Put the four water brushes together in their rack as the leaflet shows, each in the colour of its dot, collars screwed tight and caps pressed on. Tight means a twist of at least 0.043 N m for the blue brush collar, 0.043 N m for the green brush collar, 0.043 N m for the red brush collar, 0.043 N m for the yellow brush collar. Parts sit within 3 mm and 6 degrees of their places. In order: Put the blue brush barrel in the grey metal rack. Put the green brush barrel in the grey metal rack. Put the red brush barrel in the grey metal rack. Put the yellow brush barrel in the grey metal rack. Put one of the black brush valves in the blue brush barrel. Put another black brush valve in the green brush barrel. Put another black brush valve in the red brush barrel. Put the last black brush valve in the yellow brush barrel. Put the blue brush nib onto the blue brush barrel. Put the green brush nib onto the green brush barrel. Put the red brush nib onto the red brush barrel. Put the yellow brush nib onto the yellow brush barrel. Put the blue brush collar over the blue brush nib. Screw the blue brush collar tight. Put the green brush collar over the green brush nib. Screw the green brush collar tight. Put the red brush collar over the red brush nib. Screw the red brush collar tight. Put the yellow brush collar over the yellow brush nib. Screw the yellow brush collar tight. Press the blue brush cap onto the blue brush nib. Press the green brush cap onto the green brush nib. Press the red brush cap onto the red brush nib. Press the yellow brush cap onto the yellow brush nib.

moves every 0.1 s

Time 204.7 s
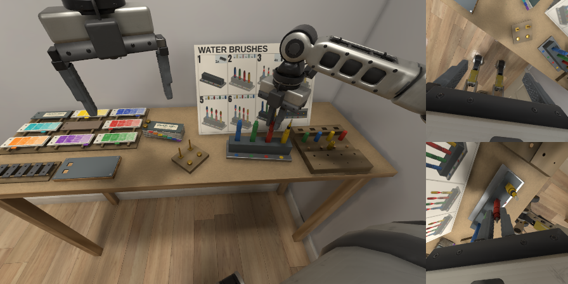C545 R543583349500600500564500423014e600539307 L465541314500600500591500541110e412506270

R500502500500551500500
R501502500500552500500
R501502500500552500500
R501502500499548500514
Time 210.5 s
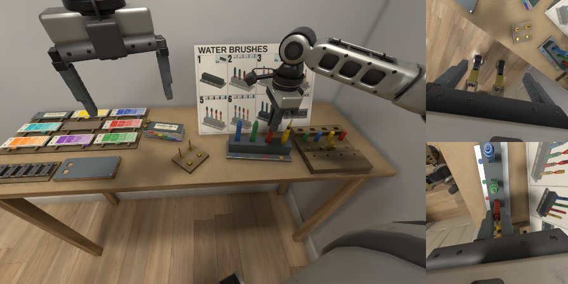C545 R542584349500600501505499600014e600539307 L465541314500600500591500541110e411506270

R501500500499556500500
R501500500500556500500e500498500
R500500500500556499500
R500500500500556500500
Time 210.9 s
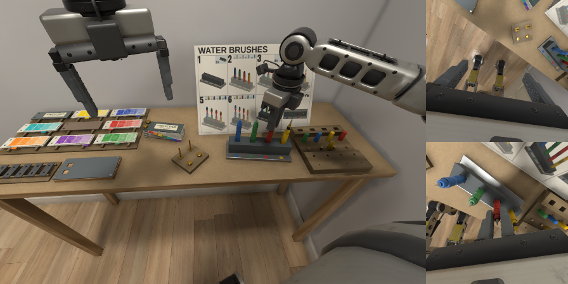C545 R542584349500600500577500563014e600540307 L465541313500600500591500541110e411506269

R500500500500556500500
R501500500500556500500
R500500500499556500500
R500500500499557500500e501498500
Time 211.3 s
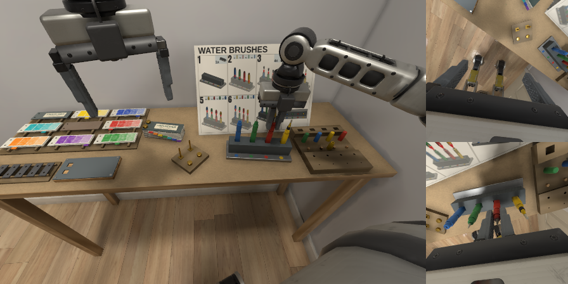C545 R543584349500600500599500485014e600540307 L465541314500600500591500541110e411506269

R500500500500557500500
R500500499500556500500
R500500499500556500500
R500500500500556500500
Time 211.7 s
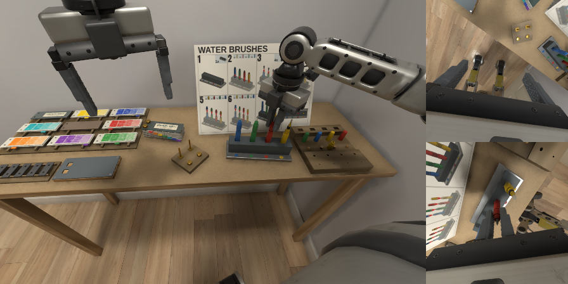C545 R543584349500600500555500417014e600540307 L465541314500600500591500541110e411506269

R500500500500556500500
R500500500500556500500
R500500500500552500514
R500500500500533500508
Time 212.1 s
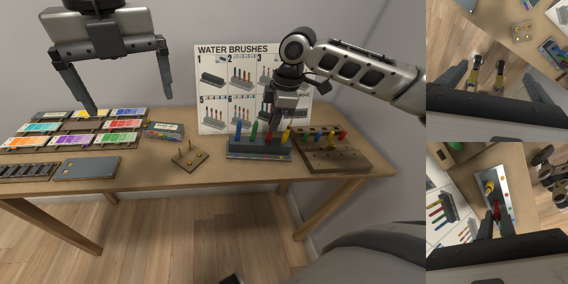C545 R543584349500600500478500402028e600541307 L465541314500600500591500541110e411506269

R500500500500509500500
R500500500500479500500
R500500500500456500500e501495500
R500500500500446500500
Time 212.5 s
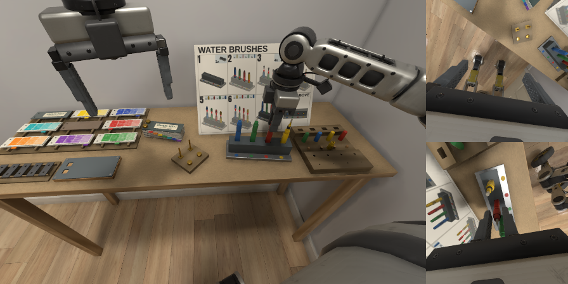C545 R543584349500600500500500400022e600540307 L465541314500600500591500541110e411506269

R500500500500444500500
R500501500500443500500
R500500500500444500500
R500500500500444500500
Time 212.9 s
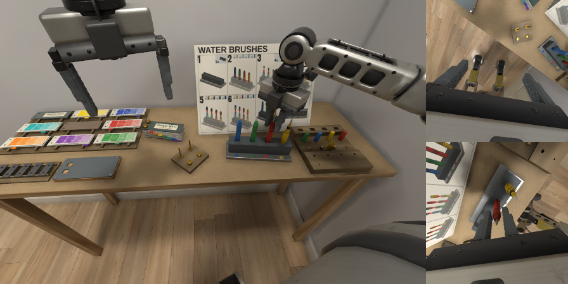C545 R543584349500600500574500432022e600540307 L465541314500600500591500541110e411506269

R500500500500444500500
R500500500500444500500
R500500500500444500500
R500500500500444500500
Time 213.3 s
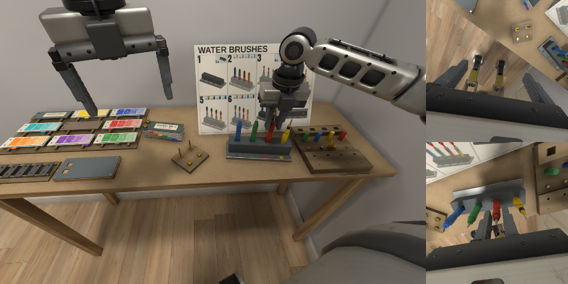C545 R543584349500600500600500509022e600540307 L465541314500600500591500541110e411506269

R500500500500444500500e499497501
R500500500500443500500
R500500500500443500500
R500500500500444500500
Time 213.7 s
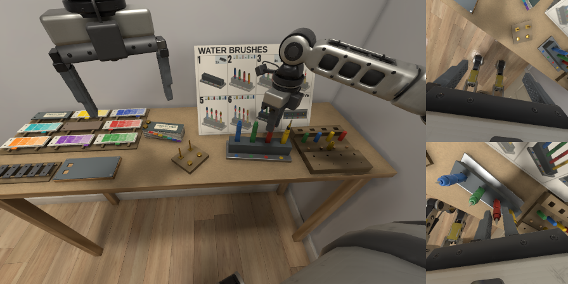C545 R543584349500600500560501580022e600540307 L465541314500600500591500541110e411506270

R500500500501444500500
R500500500501444500500
R500500500500444499500
R500500500500444499500
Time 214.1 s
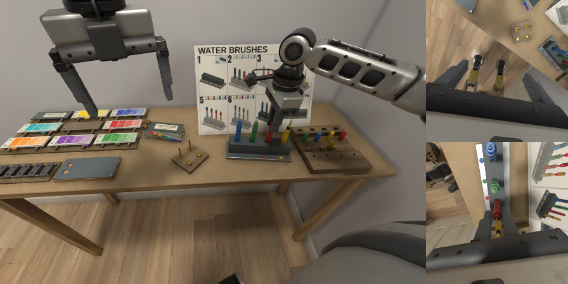C545 R542584349500600500481500598022e600540307 L465541314500600500591500541110e411506270

R500500500500444500500e501496500
R500500500500444500500
R500500500500444500500
R500500500500444500500
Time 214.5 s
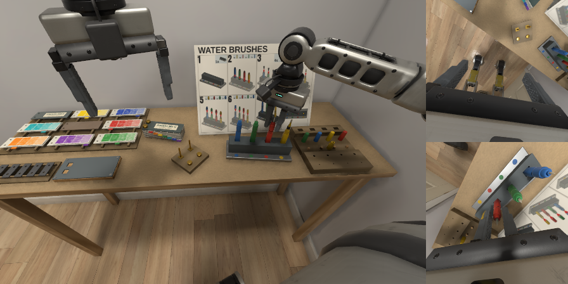C545 R542584349500600500415500552022e600539307 L465541314500600500591500541110e411506269

R500500500500444500500
R500500500500444500500
R500500500500444500500
R500500500500443500500
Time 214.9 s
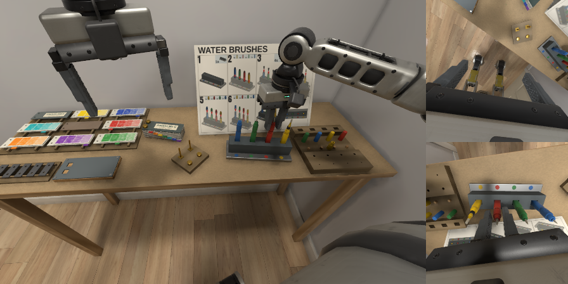C545 R542584349500600500404500473022e600539307 L465541314500600500591500541110e411506269

R500500500500447500500
R500500500500467500500
R500500500500488500500
hold
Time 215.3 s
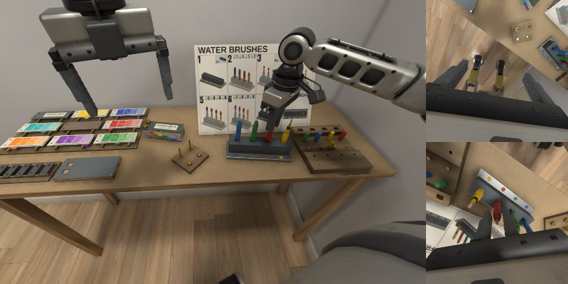C545 R542584349500600500429500429022e600539307 L465541314500600500591500541110e411506269

R500500500500500500478
hold
hold
hold
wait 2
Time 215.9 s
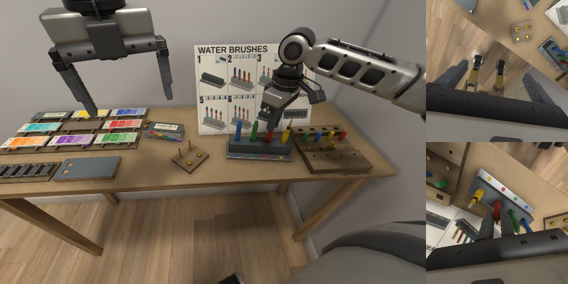C545 R542584349500600500430500429013e600539307 L465541314500600500591500541110e411506269

R500500500500523500500e502496499
R500500500500547500500
R500500500500556500500
R500500500500556500500
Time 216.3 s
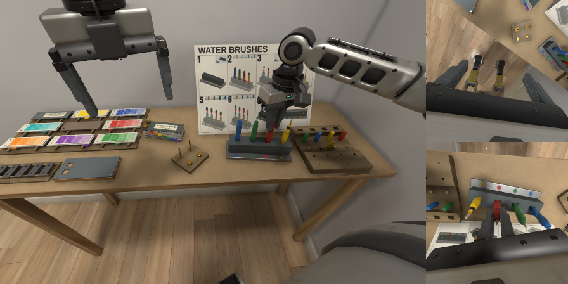C545 R542584349500600500403500476013e600539307 L465541314500600500591500541110e411506269

R500500500500556500500
R501500500500556500500
R501500500500556500500
R500500500500556500500
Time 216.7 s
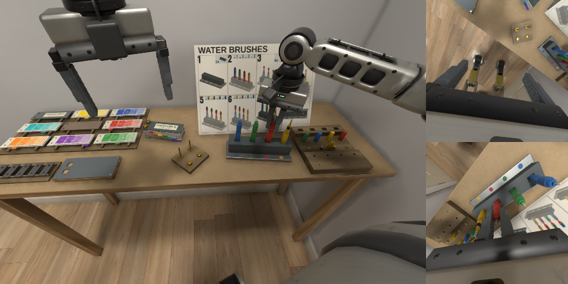C545 R542584349500600500417500555013e600539307 L465541314500600500591500541110e411506269

R500500500500556500500
R500500500500556500500e499498501
R500500500500556500500
R501500500500556500500
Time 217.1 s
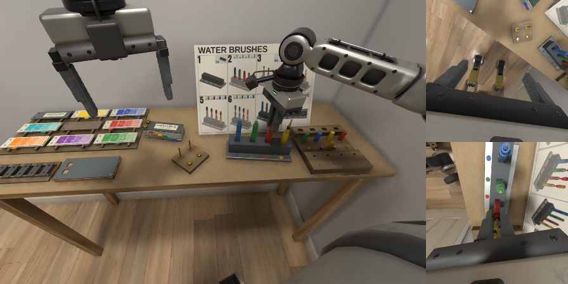C545 R542584349500600500484500599013e600539307 L465541314500600500591500541110e411506269

R501501500500557500500
R500501500500557499500
R500500500500556499500
R500500500500556500500
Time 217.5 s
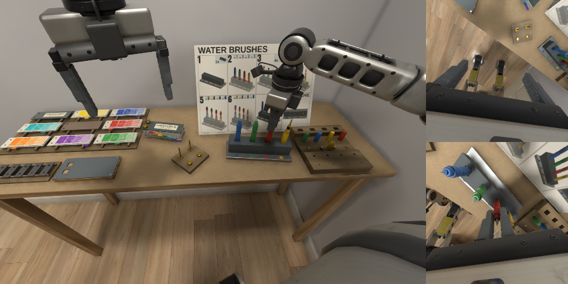C545 R542584349500600500563500578013e600540307 L465541314500600500591500541110e411506269

R501500500500556500500e500499500
R501500500500556500500
R500500500500556500500
R500500500500556500500
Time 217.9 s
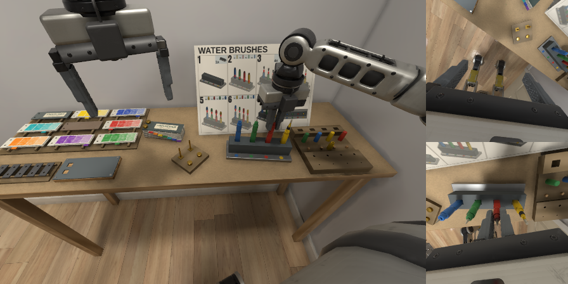C545 R542584349500600500600500506013e600540307 L465541314500600500591500541110e411506269

R500500500500556500500
R500500500500556500500e501497500
R500500500500556500500
R501500500500557500500
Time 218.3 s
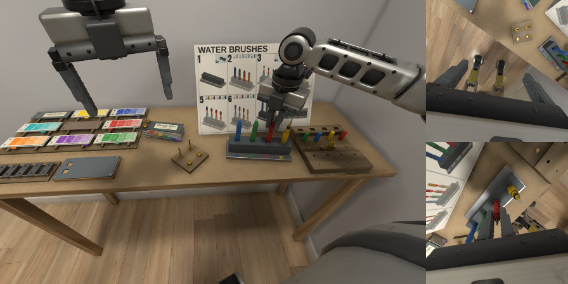C545 R542584349500600500572500430013e600539307 L465541314500600500591500541110e411506269

R501500500500557500500
R500500500500556500500
R500500500500556500500
R500501500500552500514
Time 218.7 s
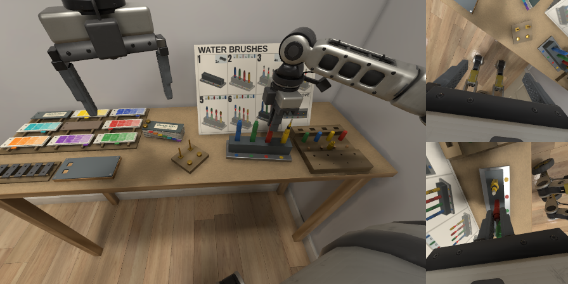C545 R542584349500600500496500400013e600540307 L465541314500600500591500541110e411506269

R500500500500533500509
R500500500500512500500
R500500500500502500500
R500500500500496500500
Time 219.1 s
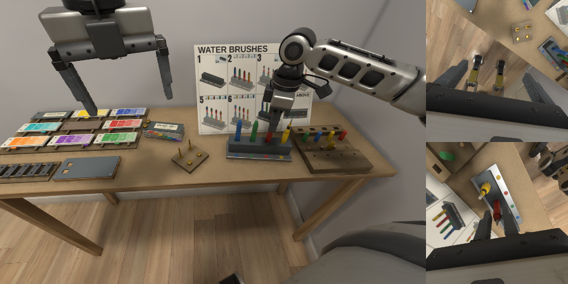C545 R543584349500600500467500406022e600540307 L465541314500600500591500541110e411506269

R500500500500477500500
R500500500500456500500
R500500500500446500500
R500500500500444500500e501495500
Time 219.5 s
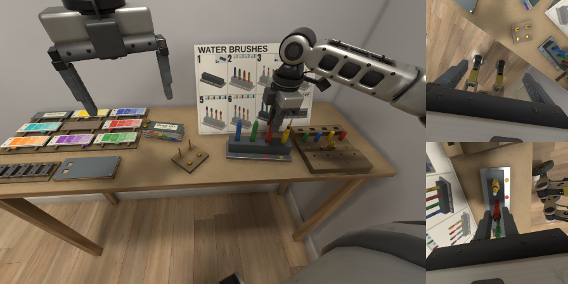C545 R543584349500600500520500402022e600541307 L465541314500600500591500541110e411506269

R500500500500444500500
R500500500500444500500
R500500500500443500500
R500500500500443500500
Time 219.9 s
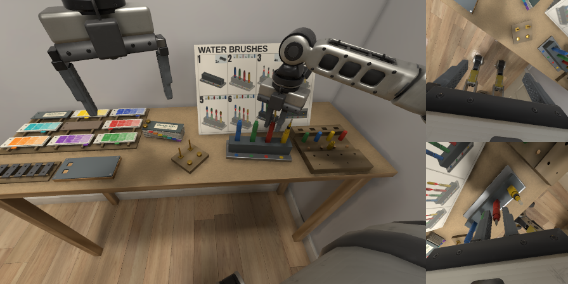C545 R543584349500600500586500449022e600539307 L465541314500600500591500541110e411506269

R500500500500444500500
R500500500500444500500
R500500500500444500500
R500500500500444500500
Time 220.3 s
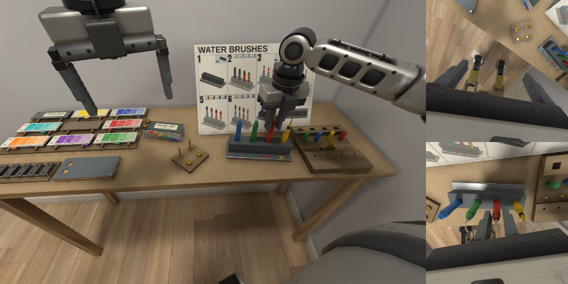C545 R543584349500600500595500530022e600540307 L465541314500600500591500541110e411506269

R500500500500444500500
R500500500500444500500e499497501
R500500500500444500500
R500500500501444500500
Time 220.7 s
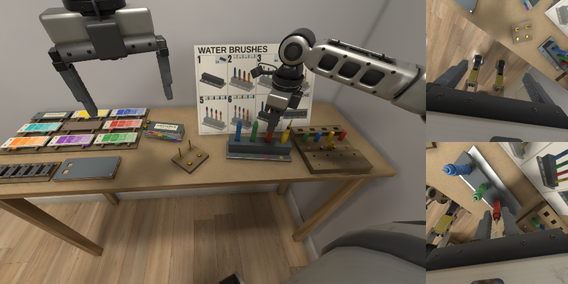C545 R542584349500600500542501591022e600539307 L465541314500600500591500541110e411506269

R500500500501444500500
R500500500500444500500
R500500500500444500500
R500500500500444500500
